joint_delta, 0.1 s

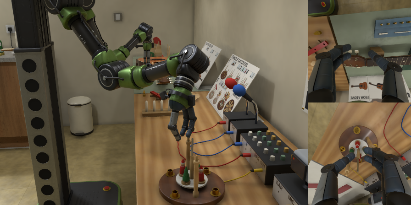R joints 39 37 75 -42 -108 -100, 492 -649 174, 2 -2 -100, 69 73 0, 21, tips 0 -19 145, 12 18 146, -12 18 146. L joints 35 14 111 -27 -94 -145, 443 538 173, 0 0 -100, 17 99 0, 40, tips 0 29 146, 12 -28 147, -12 -28 147. Torso joints 626. Base. Camera 353 -1539 576, 6 95 -31, 100 -7 -2

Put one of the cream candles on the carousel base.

R477381698498488405500t500500500i500500500m500500500 L500500500500500500501t500501500i500500501m500500501 B500500500
